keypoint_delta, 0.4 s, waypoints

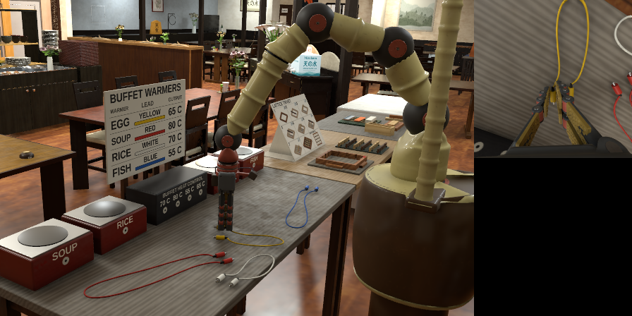R -12 638 1432, 0 100 0, -1 0 -100, 13. Base. Camera 674, 1 28 96, 100 -4 0

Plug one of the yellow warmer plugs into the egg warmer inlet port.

R510469531502500497499500506 B500500500
